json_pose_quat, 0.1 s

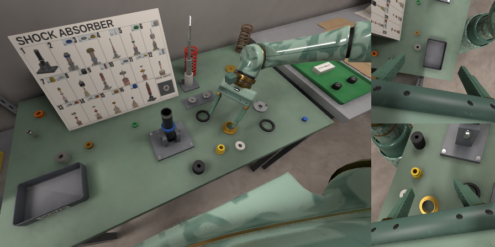R 409 -273 87, -30 52 -80, 87 49 0, 82. L 434 323 359, 0 -35 -94, -100 0 0, 110. Camera 162 -27 545, 50 -21 -84, -39 -92 0
{"right": {"position": [0.409, -0.273, 0.087], "rotation": [0.274, -0.480, -0.818, -0.159], "gripper": 0.082}, "left": {"position": [0.434, 0.323, 0.359], "rotation": [0.123, 0.694, -0.698, 0.126], "gripper": 0.110}}

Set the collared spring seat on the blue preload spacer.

{"right": {"position": [0.401, -0.309, 0.064], "rotation": [0.262, -0.473, -0.829, -0.145]}}
